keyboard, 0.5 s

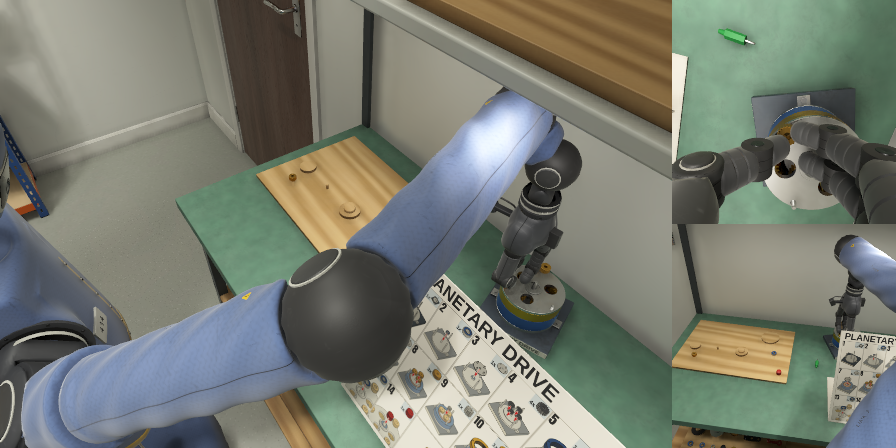R 307 728 579, 0 100 0, 72 0 70, 4, tips 0 -6 174, 15 15 175, -15 25 178. Base. Camera 844, -1 71 71, 100 2 0

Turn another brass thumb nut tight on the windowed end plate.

> a7 e50 x4
